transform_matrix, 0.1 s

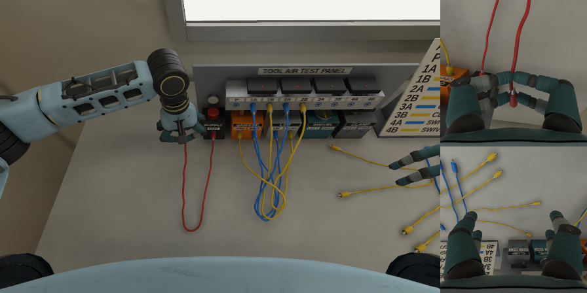R 302 -451 191, 0 0 -100, 0 100 0, 112, tips 19 -66 131, 19 66 131, -19 66 131, -19 -66 131. L 440 96 120, 1 0 -100, -21 98 0, 0, tips 19 6 107, 19 -7 108, -19 -12 107, -19 11 107. Base. Head 0 60. Camera 120 -1 617, 50 0 -86, 0 -100 0
right matrix: -1.000 -0.002 -0.002 0.302 -0.002 1.000 -0.001 -0.451 0.002 -0.001 -1.000 0.191; gripper: 0.112; thumb: 0.019 -0.066 0.131; index: 0.019 0.066 0.131; middle: -0.019 0.066 0.131; ring: -0.019 -0.066 0.131
left matrix: -0.978 -0.210 0.010 0.440 -0.210 0.978 0.005 0.096 -0.010 0.003 -1.000 0.120; gripper: 0.000; thumb: 0.019 0.006 0.107; index: 0.019 -0.007 0.108; middle: -0.019 -0.012 0.107; ring: -0.019 0.011 0.107
base: 0.000 0.000 0.000
head: -0.002 1.040

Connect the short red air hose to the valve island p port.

right matrix: -1.000 -0.002 0.000 0.302 -0.002 1.000 0.000 -0.451 0.000 0.000 -1.000 0.191
left matrix: -0.993 -0.115 0.017 0.433 -0.115 0.993 0.005 0.022 -0.017 0.003 -1.000 0.155; thumb: 0.019 -0.002 0.102; index: 0.019 0.005 0.097; middle: -0.019 0.001 0.097; ring: -0.019 -0.001 0.098
